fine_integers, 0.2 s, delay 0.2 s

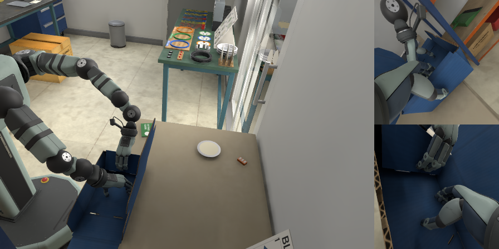R 629 -153 835, 1 1 -100, 82 58 1, 59, tips 13 3 104, 18 75 105, 4 75 105, -11 76 102. L 603 -32 861, 1 -3 -100, -7 100 -3, 40, tips 13 -18 104, 19 -70 105, 4 -70 105, -10 -68 102. Base. Camera 928 -666 1628, -10 77 -62, 98 20 9
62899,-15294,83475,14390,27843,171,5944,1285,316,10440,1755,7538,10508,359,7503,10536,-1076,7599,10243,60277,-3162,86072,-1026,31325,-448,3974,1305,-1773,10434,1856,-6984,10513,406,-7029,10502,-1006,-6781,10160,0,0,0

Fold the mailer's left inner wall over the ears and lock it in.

62680,-15424,82707,14437,27941,28,6170,1255,42,10429,1750,7492,10486,345,7410,10518,-1072,7588,10243,60563,-2412,84998,-1308,31433,659,2424,1256,-1815,10364,1766,-6477,10534,369,-6414,10491,-1028,-6642,10174,-7,-9,-5
